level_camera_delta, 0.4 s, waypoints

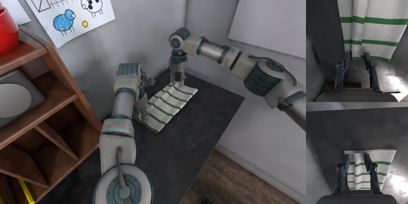R 82 505 563, 0 100 1, 76 1 -65, 41. L -92 504 363, 0 100 0, 76 0 -64, 40. Camera 1358, -6 76 65, 100 8 0

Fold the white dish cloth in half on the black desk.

R457499538513500515500 L458500535513500516500
